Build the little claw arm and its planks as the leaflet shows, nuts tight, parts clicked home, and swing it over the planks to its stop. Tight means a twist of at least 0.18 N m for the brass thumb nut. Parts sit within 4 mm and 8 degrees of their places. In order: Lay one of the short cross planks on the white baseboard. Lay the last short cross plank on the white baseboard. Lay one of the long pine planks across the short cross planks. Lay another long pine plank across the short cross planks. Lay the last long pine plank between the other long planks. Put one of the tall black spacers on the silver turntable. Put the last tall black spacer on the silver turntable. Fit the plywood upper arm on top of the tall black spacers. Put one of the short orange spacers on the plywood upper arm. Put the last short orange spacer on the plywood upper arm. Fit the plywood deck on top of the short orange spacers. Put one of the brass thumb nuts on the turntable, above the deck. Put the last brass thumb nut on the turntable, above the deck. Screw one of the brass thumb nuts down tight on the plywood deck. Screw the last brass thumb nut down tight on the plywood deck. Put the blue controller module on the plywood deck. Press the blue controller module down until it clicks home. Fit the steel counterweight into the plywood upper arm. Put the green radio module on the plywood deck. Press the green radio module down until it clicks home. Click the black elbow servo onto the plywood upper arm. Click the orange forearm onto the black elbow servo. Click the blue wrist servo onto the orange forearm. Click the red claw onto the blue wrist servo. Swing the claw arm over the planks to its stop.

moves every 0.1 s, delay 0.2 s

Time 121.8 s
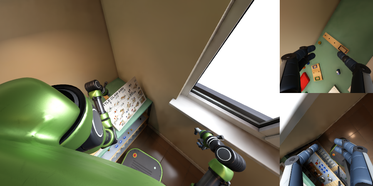C553 R597668283513597522521519404041t500470645i512528647m488529647e539655198 L415666381460572556579559481057t500538646i512464646m488463646e451656282

L502499512494524522500
L502499511494524522500
L502498511493525522500
L502498511492524522500
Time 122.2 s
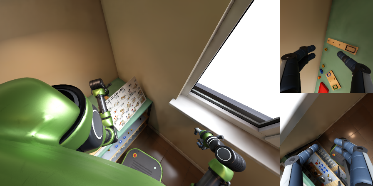C553 R597668283513597522521519404041t500470645i512528647m488529647e539655198 L415666386460565564551574457057t500538646i512464646m488463646e452656284

L502498511490524521500
L502498510489524521500
L503498510488524520500
L503498509487523520500
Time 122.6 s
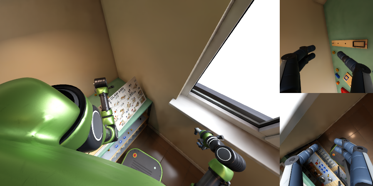C553 R597668283513597522521519404041t500470645i512528647m488529647e539655198 L416666390463562569516578439057t500538646i512464646m488463646e452655287

L503497510486523520500
L503497509484522519500
L503497509483522518500
L503497509482521517500
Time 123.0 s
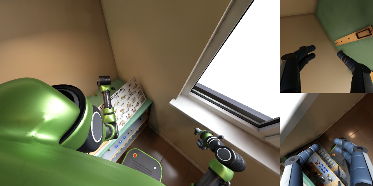C553 R597668283513597522521519404041t500470645i512528647m488529647e539655198 L417666394468565569480566428057t500538646i512464646m488463646e453654292

L503497509480521517500
L504496509479521516500
L505496509478520515500
L505496509477520514500
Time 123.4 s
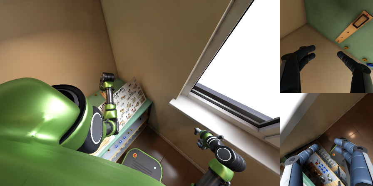C553 R597668283513597522521519404041t500470645i512528647m488529647e539655198 L418665397470573561449542425057t500538646i512464646m488463646e453651299

L505496510476519513500
L505495510474518511500
L505496510473517510500
L505496510472516508500
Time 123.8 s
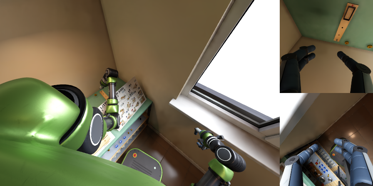C553 R597668283513597522521519404041t500470645i512528647m488529647e539655198 L419664400471584546427512432057t500538646i512464646m488463646e454647308

L504498511471515506500
L502500511471514503500
L499504511470512499500
L492514509472508493500
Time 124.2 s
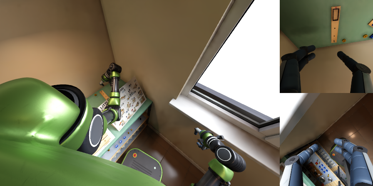C553 R597668283513597522521519404041t500470645i512528647m488529647e539655198 L421664404469593522416484448057t500538646i512464646m488463646e455640320

L484525507475502488500
L476538501484494485500
L471546496493486485500
L470549491502482488500
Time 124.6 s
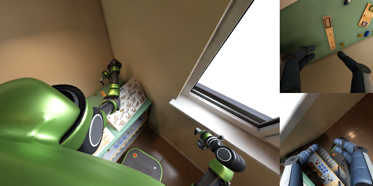C553 R596668283513597522521519404041t500470645i512528647m488529647e539655198 L418670406478597492410477462057t500538646i512464646m488463646e451628333

L472548489507480491500
L475544488510482493500
L478540489510484494500
L483532490508487496500
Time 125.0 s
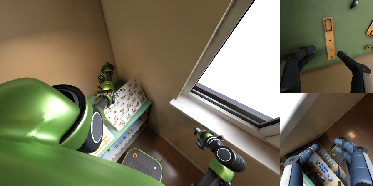C553 R597668283513597522521519404041t500470645i512528647m488529647e539655198 L408687404494599490417490445057t500538646i512464646m488463646e442625334

L488522493506490497500
L493512495504494499500
hold
hold
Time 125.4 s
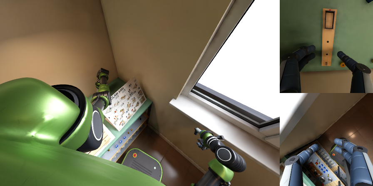C553 R597668283513597522521519404041t500470645i512528647m488529647e539655198 L403698402500600499427499432057t500538646i512464646m488463646e438627332

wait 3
L501498499
L502498499
hold
hold
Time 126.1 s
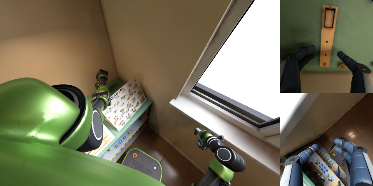C553 R597668283513597522521519404041t500470645i512528647m488529647e539655198 L402699401500600500428500431057t500538646i512464646m488463646e438627332

hold
L501510498
L501520497501501500500
L501525497
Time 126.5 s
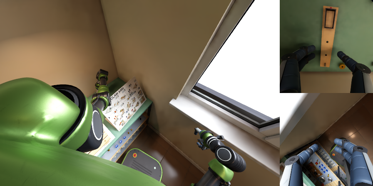C553 R597668283513597522521519404041t500470645i512528647m488529647e539655198 L402699401500600500427500431057t500538646i512464646m488463646e438627332

L501522497
L501517498
L501513498
L501507499500500500500
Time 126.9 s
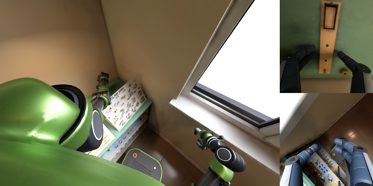C553 R597668283513597522521519404041t500470645i512528647m488529647e539655198 L403708401500600500427500432057t500538646i512464646m488463646e438626333

hold
hold
Lt500496500i500504500m500504500
Lt500495500i500505500m500505500
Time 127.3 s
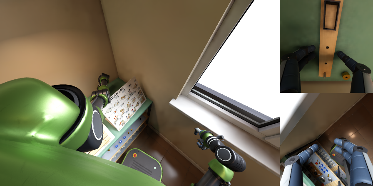C553 R597668283513597522521519404041t500470645i512528647m488529647e539655198 L403709401500600500427500432057t500538646i512464646m488463646e438624335

hold
Lt500495500i500505500m500505500
Lt500495500i500505500m500505500
Lt500495500
Lt500495500i500505500m500505500
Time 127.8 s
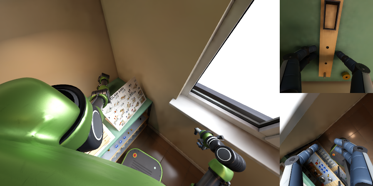C553 R597668283513597522521519404041t500470645i512528647m488529647e539655198 L403709401500600500427500432050t500535646i512468646m488468646e438624335

Lt500495500i500505500m500505500
Lt500495500m500505500
Lt500495500i500505500m500505500
Lt500495500i500504500m500505500
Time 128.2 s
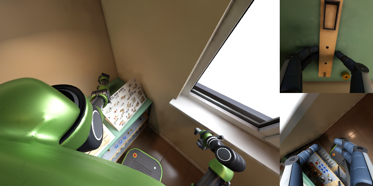C553 R597668283513597522521519404041t500470645i512528647m488529647e539655198 L403709401500600500427500432042t500533646i512473646m488473646e438624335

Lt500494500i500504500m500505500
Lt500499500i500505500m500500501
Lt500492498i500505499m500505499
Lt500476491i500516494m500517494
Lt500462482i500526489m500527488
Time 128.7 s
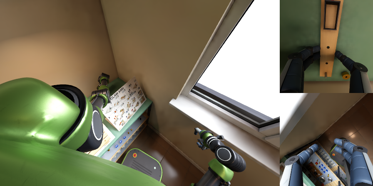C553 R597668283513597522521519404041t500470645i512528647m488529647e539655198 L403709401500600500427500432037t500531646i512477647m488477647e438624335

Lt500461480i500529487m500530486
Lt500464483i500530487m500531486
Li500525489m500525489
Lm500526489
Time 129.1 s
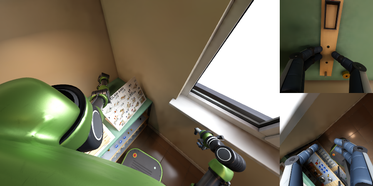C553 R597668283513597522521519404041t500470645i512528647m488529647e539655198 L403709402500600501427500432022t500522642i512482644m488482645e437624335

Lt500468484
hold
L500502497
L500493498
L501482499500501500500
L506470500497504500500
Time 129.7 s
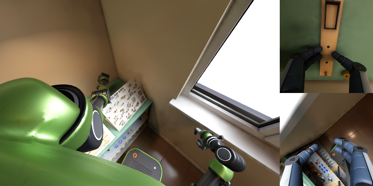C553 R597668283513597522521519404041t500470645i512528647m488529647e539655198 L403708402500600501427501432022t500522643i512482645m488482645e438625334

L512462501494508500500
L519458501490513500500
L523458502489516500500
L526458503488519500500
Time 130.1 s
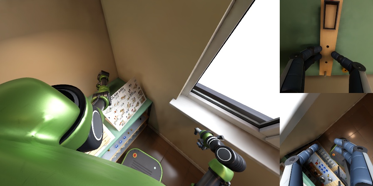C553 R597668283513597522521519404041t500470645i512528647m488529647e539655198 L405699402500600497423498436022t500521642i512481646m488481646e441627333

L527458502489520500500
L528458501490521501500
L528459499491521502500
L529459497494521503500
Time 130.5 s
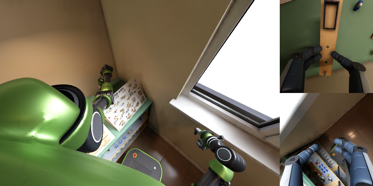C553 R597668283513597522521519404041t500470645i512528647m488529647e539655198 L414685403498599484411491456023t500521642i512481646m488481646e446626334

L529460495497521503500
L528465491503520503500
L525471486509518503500
L519479482515514502500
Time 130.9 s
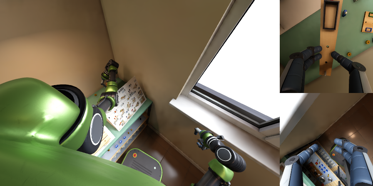C553 R597668283513597522521519404041t500470645i512528647m488529647e539655198 L423671402490597479403486480023t500521642i512480646m488481646e453631330

L514484479519511499500
L511488479520509497500
L509490479521508496500
L508491480521508497500
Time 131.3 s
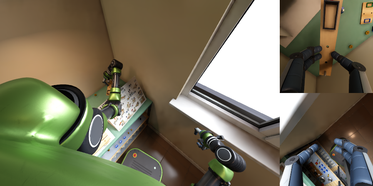C553 R596668283513597522521519404041t500470645i512528647m488529647e539655198 L429664398486599495401485493023t500521642i512480646m488481646e456640320

L508491481521507497500
L507492484518506497500
L506493487514504497500
L503495491509503498500
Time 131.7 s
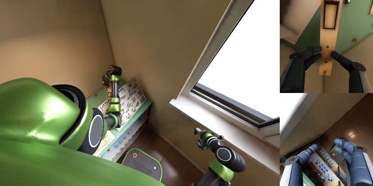C553 R597668283513597522521519404041t500470645i512528647m488529647e539655198 L432661391491597524400491501023t500521642i512480646m488481646e456651300

hold
hold
hold
hold
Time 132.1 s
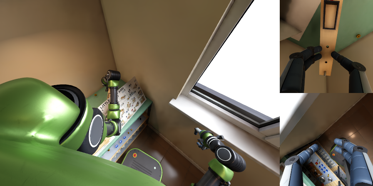C553 R597668283513597522521519404041t500470645i512528647m488529647e539655198 L434659389494594535400493503023t500521642i512480646m488481646e456653296

hold
hold
L500500499
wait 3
B500500501
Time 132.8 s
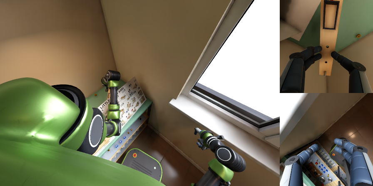C553 R597668283513597522521519404041t500470645i512528647m488529647e539655198 L434660389494594535400493503023t500521642i512480646m488481646e456653295

B498499509
B496497524
L499499498 B493495541
B490493555
B488492565
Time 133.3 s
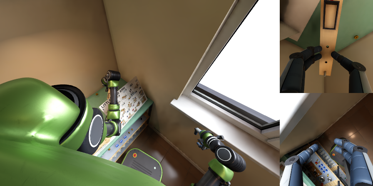C553 R596668283513597522521519404041t500470645i512528647m488529647e539655198 L434660389494594534400493503023t500521642i512480646m488481646e455653293

B488491570
B489491569
B489492564
B491494554
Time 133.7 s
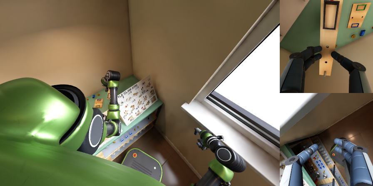C553 R597668283513597522521519404041t500470645i512528647m488529647e540655198 L434660389494594535400493503023t500521642i512480646m488481646e455653294

B493495539
B497497522
B498499512
B498501516
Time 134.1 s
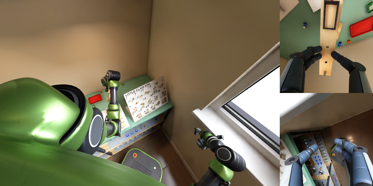C553 R597668283513597522521519404041t500470645i512528647m488529647e540655198 L434660389494594535400493503023t500521642i512480646m488481646e456653295

B497502531
B495503548
B493503561
B492503568
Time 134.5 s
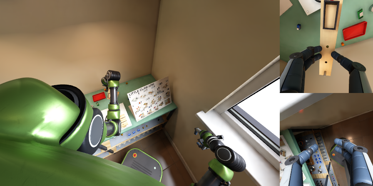C553 R596668283513597522521519404041t500470645i512528647m488529647e538655198 L433660389494594534400492503023t500521642i512480646m488481646e454653294

B492503570
B493503567
B494503559
B495502547
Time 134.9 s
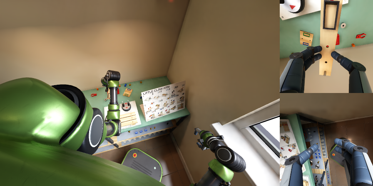C553 R597668283513597522521519404041t500470645i512528647m488529647e540655199 L434660389494594534400493503023t500521642i512480646m488481646e455653294

B496502531
B498501514
hold
hold
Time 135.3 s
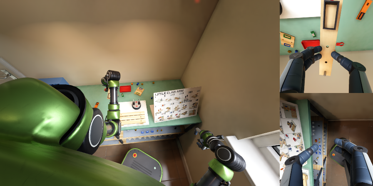C553 R597668283513597522521519404041t500470645i512528647m488529647e539655198 L434660389494594535400493503023t500521642i512480646m488481646e457653295

hold
hold
hold
hold
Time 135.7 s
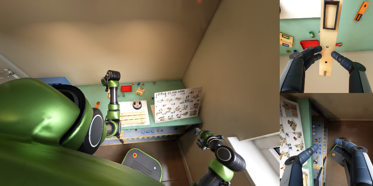C553 R596668283513597522521519404041t500470645i512528647m488529647e539655198 L433660389494594534400493503023t500521642i512480646m488481646e456653295

R500502499 L500501499
R500508499e501508500 L500507499e500508501
R500517499e501517500 L501516499e500517500
R500526499e500524500 L500525499e500525499
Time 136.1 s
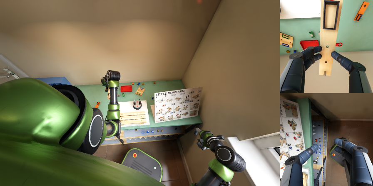C553 R597668283513597522521519404041t500470645i512528647m488529647e539655198 L434660389494594535400493503023t500521642i512480646m488481646e456653295

R500530499e499526499 L500529499e500527498
R500530499e499526499 L500530499e500527498
R500527499e500526500 L500527499e500527499
R500526499e500526500 L500526499e500526500
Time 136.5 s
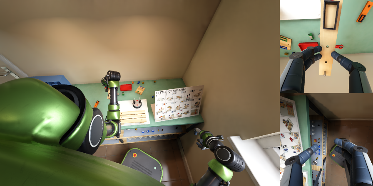C553 R597669283513597522521519404041t500470645i512528647m488529647e538656197 L434661389494594534400493503023t500521642i512480646m488481646e456654294

R500523499e501526501 L500522499e500525502
R500517499e503525503 L500516499e500523504
hold
hold
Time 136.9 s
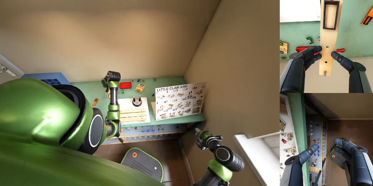C553 R596669283513597522521519404041t500470645i512528647m488529647e539656198 L434661389494594534400493503023t500521642i512480646m488481646e456654295

hold
hold
hold
hold
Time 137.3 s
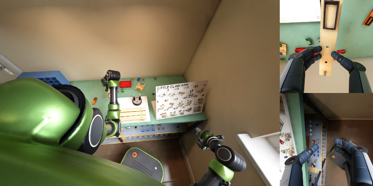C553 R597667283513597522521519404041t500470645i512528647m488529647e539655198 L434660389494594535400493503023t500521642i512480646m488481646e456653295

L507498496499505502500
L514496493497510503500
L522493490495515505500
L526492489494518505500
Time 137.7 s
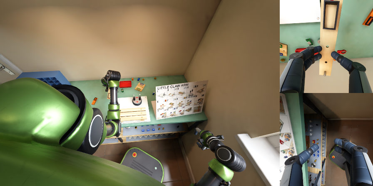C553 R597668283513597522521519404041t500470645i512528647m488529647e539655198 L436660388494594533401491508023t500521642i512480646m488481646e457653294

L529492489494520505500
L530492488494521505500
L530492488494522505500
L529492488494522504500
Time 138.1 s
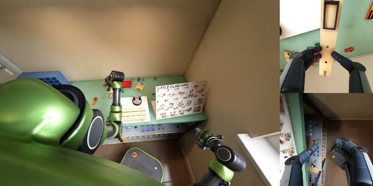C553 R596668283513597522521519404041t500470645i512528647m488529647e539655198 L445657385495596528406486531023t500521642i512480646m488481646e459654292

L529492488494521504500
L529492488494521504500
L529492488494521504500
L529492488494522503500
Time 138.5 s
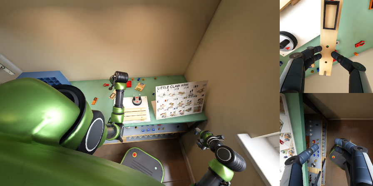C553 R596668283513597522521519404041t500470645i512528647m488529647e539655198 L455655381496598522418485555023t500521642i512480646m488481646e461654291

L529492488494522502500
L529492488494522502500
L529492489494521502500
L529493489494521501500
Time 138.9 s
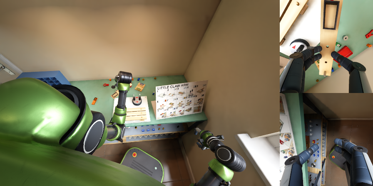C553 R596668283513597522521519404041t500470645i512528647m488529647e539655198 L465652377498599515435487575023t500521642i512480646m488481646e463654290

L529492489495522501500
L529492488495522501500
L529493488495522501500
L529493488494522500500
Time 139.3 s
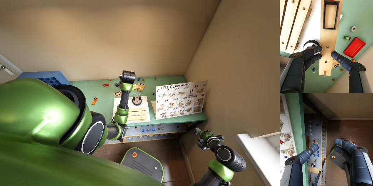C553 R596668283513597522521519404041t500470645i512528647m488529647e539655198 L475650374499600509457491590023t500521642i512480646m488481646e465654291

L529494488494522499500
L529494488495521499500
L525498489496518499500
L521502491497513499500
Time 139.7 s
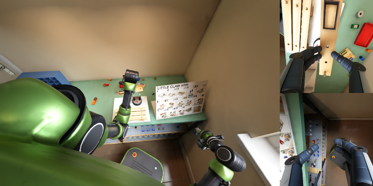C553 R596668283513597522521519404041t500470645i512528647m488529647e539655198 L485648370500600503482497598023t500521642i512480646m488481646e467653293

L512503494498508499500
hold
hold
hold
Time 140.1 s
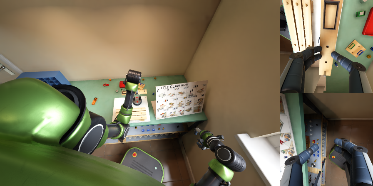C553 R596668283513597522521519404041t500470645i512528647m488529647e539655198 L491649367501600500494500600023t500521642i512480646m488481646e468653293

hold
L500499499
L500501500498500500500
L499504502496499500500
L499508502495499499500
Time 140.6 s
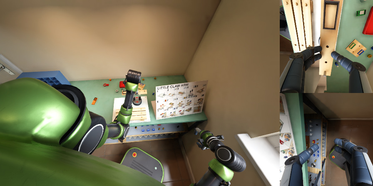C553 R596668283513597522521519404041t500470645i512528647m488529647e539655198 L491649367501600500494500600023t500521642i512480646m488481646e468653293

L499510501
L499509500
L499508499
L500505499
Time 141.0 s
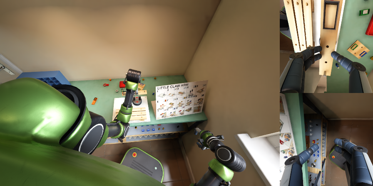C553 R596668283513597522521519404041t500470645i512528647m488529647e539655198 L491651368502600495493505600023t500521642i512480646m488481646e468653293

L500503499
hold
hold
hold
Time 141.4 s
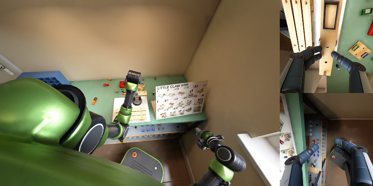C553 R596668283513597522521519404041t500470645i512528647m488529647e539655198 L491653368502600495493505600023t500521642i512480646m488481646e467653292

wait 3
L499499499
hold
hold
L499500499
L499501499
L500503499
L500504499
L500505499
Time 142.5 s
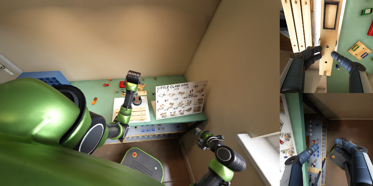C553 R596668283513597522521519404041t500470645i512528647m488529647e539655198 L491654368502600495493505600023t500521642i512480646m488481646e467653292

L500505499
hold
hold
L499500499
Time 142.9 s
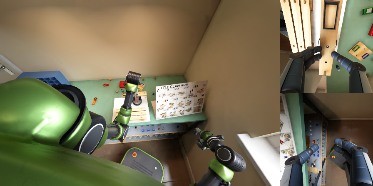C553 R596668283513597522521519404041t500470645i512528647m488529647e539655198 L491656368502600495493505600023t500521642i512480646m488481646e467654291

hold
hold
hold
L500508499
L500517499
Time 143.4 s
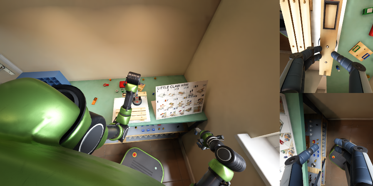C553 R596668283513597522521519404041t500470645i512528647m488529647e539655198 L491656368502600495493505600023t500521642i512480646m488481646e467654291

L500524499
L500524500
L499519499
L499512499
